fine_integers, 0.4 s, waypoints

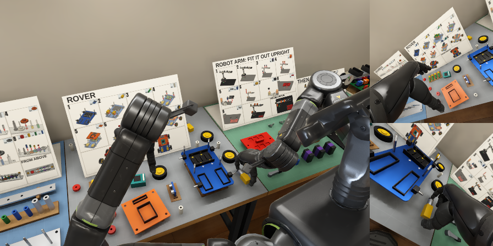R 363 -36 23, 1 0 -100, 100 -5 1, 45, tips 15 5 125, 15 86 125, 6 44 74, -10 40 66, -21 39 60. L 397 312 278, 0 0 -100, -100 0 0, 96, tips 15 12 123, 21 -106 124, 4 -106 125, -13 -107 122, -28 -104 102. Base. Camera -50 439 758, 67 -37 -64, -48 -88 0
36252,-3613,2293,22746,21594,44,4473,1529,533,12453,1537,8649,12550,618,4365,7436,-956,4021,6641,-2129,3898,6003,39674,31171,27833,22200,-22174,0,9600,1503,1198,12309,2110,-10566,12424,399,-10619,12530,-1255,-10691,12154,-2815,-10437,10222,0,0,0

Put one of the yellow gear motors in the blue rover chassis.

36256,-3599,2304,22783,21641,-55,3452,1531,1117,12452,1535,7831,12551,597,4372,7498,-961,4026,6671,-2152,3894,5928,39656,31223,27825,22210,-22184,0,9600,1501,1198,12309,2111,-10566,12424,400,-10619,12530,-1256,-10691,12154,-2815,-10437,10222,-1,-42,0
